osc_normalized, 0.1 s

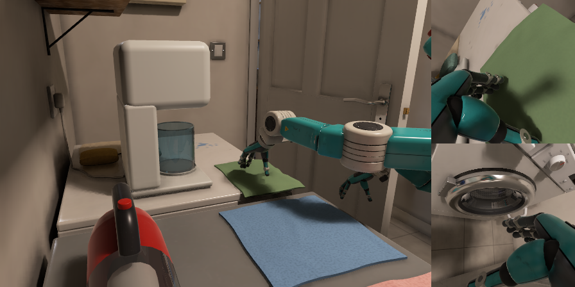R 261 -144 752, -7 0 -100, 100 0 -7, 63, tips 10 -8 81, 14 69 82, 3 70 83, -8 70 80, -19 69 68. L 516 59 876, 2 -1 -100, -87 49 -2, 63, tips 10 8 81, 14 -70 82, 2 -69 83, -8 -70 80, -18 -69 67. Camera 293 816 1169, 40 -88 -27, -91 -41 0

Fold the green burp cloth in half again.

[0.001, -0.003, -0.001, 0.000, 0.000, 0.000, -1.00, 0.000, 0.000, 0.000, 0.000, 0.000, 0.000, 0.000, 0.000, 0.000, 0.000, 0.000, 0.000, 0.000, 0.000, 0.000, -0.046, 0.037, 0.028, -0.035, -0.053, -0.062, -0.39, 0.000, -0.025, 0.001, 0.000, 0.027, 0.002, 0.000, 0.022, 0.000, 0.000, 0.023, 0.000, 0.000, 0.022, 0.008]
